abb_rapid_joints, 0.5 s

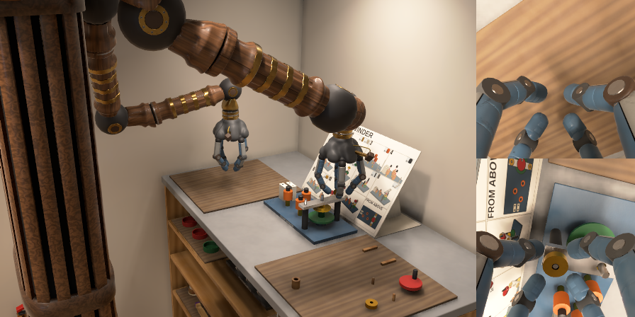R joints 14 61 -89 65 63 -79 -94, 745 4 125, 0 0 -100, -84 54 0, 43, tips 0 -31 179, 31 0 179, 0 31 179, -31 0 179. L joints 85 29 -89 105 30 -104 26, 551 392 108, 0 0 -100, -97 -25 0, 33, tips 0 26 178, 27 0 179, 0 -26 178, -27 0 179. Torso joints 603. Base. Camera -222 -1219 826, 41 83 -36, 89 -45 -1
T_ROB_R: MoveAbsJ [14.2,61.0,-88.6,65.3,62.7,-79.4,-94.0], vmax, fine, tool0;
T_ROB_R: g_MoveTo 43.0;
T_ROB_R: Set_thumb [0.0,-31.4,178.6];
T_ROB_R: Set_index [31.2,0.1,178.7];
T_ROB_R: Set_middle [0.1,31.2,178.9];
T_ROB_R: Set_ring [-31.4,0.0,178.5];
T_ROB_L: MoveAbsJ [84.9,28.8,-88.8,105.2,29.6,-103.6,26.0], vmax, fine, tool0;
T_ROB_L: g_MoveTo 33.2;
T_ROB_L: Set_thumb [0.0,26.4,178.4];
T_ROB_L: Set_index [26.9,0.1,179.1];
T_ROB_L: Set_middle [0.3,-26.4,178.5];
T_ROB_L: Set_ring [-26.8,-0.2,178.7];
Set_torso [603.3];
Set_base [0.0,0.0,0.0];

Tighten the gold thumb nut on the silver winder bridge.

T_ROB_R: MoveAbsJ [13.2,68.9,-101.6,65.0,74.8,-71.3,-146.4], vmax, fine, tool0;
T_ROB_R: g_MoveTo 42.8;
T_ROB_R: Set_thumb [0.0,-31.2,178.7];
T_ROB_R: Set_index [30.8,0.2,178.8];
T_ROB_R: Set_middle [0.1,31.3,178.9];
T_ROB_R: Set_ring [-30.7,0.1,178.5];
T_ROB_L: Set_thumb [0.0,26.3,178.4];
T_ROB_L: Set_index [27.3,0.1,179.6];
T_ROB_L: Set_middle [0.4,-26.3,178.4];
T_ROB_L: Set_ring [-26.2,-0.1,178.6];
Set_base [0.1,-0.1,0.0];
